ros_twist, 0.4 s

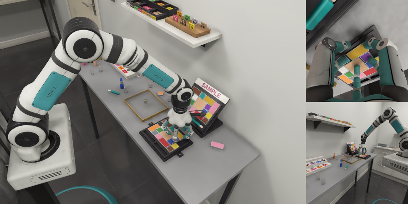R 615 -13 35, 2 1 -100, -96 -27 -2, 58, tips 0 -37 147, 35 -11 147, 22 30 146, -22 30 146, -35 -11 147. Base. Camera 278 -606 826, 25 70 -67, 94 -34 0

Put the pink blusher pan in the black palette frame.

twist: {linear: {x: 0.002, y: -0.006, z: 0.035}, angular: {x: 0.00, y: 0.00, z: 0.02}}
gripper: {position: 0.061}
thumb: {thumb_x: 0.000, thumb_y: -0.005, thumb_z: 0.000}
index: {index_x: 0.003, index_y: 0.000, index_z: 0.000}
middle: {middle_x: 0.003, middle_y: 0.004, middle_z: 0.000}
ring: {ring_x: -0.003, ring_y: 0.003, ring_z: -0.001}
little: {little_x: -0.002, little_y: -0.003, little_z: -0.001}
cmd_vel: {linear: {x: 0.000, y: 0.000}, angular: {z: 0.000}}
